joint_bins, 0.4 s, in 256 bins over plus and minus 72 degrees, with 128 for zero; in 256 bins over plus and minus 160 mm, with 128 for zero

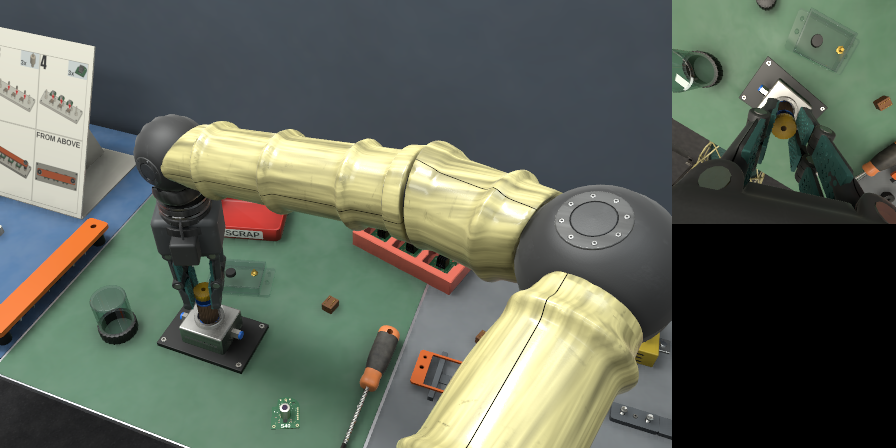R joints 111 34 67 103 -75 -76 -124, 735 -80 930, 0 0 -100, 13 -99 0, 24. Torso joints 576. Camera 156 -339 1613, 72 9 -68, 12 -99 -1

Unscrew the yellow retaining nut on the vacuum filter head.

126 129 131 128 126 127 94 0 128
